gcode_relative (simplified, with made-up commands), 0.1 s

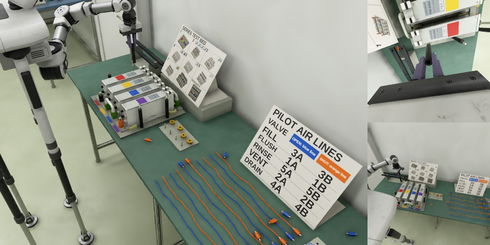R 679 68 280, 0 -1 -100, -100 -2 0, 17. Base. Camera 53 -1466 1082, 41 65 -64, 85 -53 1

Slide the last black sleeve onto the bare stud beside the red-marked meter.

G91 G1 X0.5 Y7.0 Z-2.9 A0.0 B0.0 C0.0 S0.0
